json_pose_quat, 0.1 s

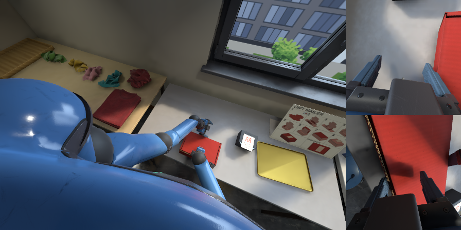R 394 -18 851, 42 1 -91, 91 1 42, 71. L 600 -27 847, 35 -50 -79, -92 -1 -39, 93. Base. Camera 93 30 1746, 48 23 -85, 43 -90 0
{"right": {"position": [0.394, -0.018, 0.851], "rotation": [0.150, 0.685, 0.696, 0.153], "gripper": 0.071}, "left": {"position": [0.600, -0.027, 0.847], "rotation": [0.041, 0.637, -0.701, 0.318], "gripper": 0.093}, "base": [0.000, 0.000, 0.000]}

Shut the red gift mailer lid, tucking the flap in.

{"right": {"position": [0.395, -0.018, 0.851], "rotation": [0.152, 0.685, 0.695, 0.155], "gripper": 0.070}, "left": {"position": [0.597, -0.028, 0.846], "rotation": [0.042, 0.638, -0.700, 0.317], "gripper": 0.094}}
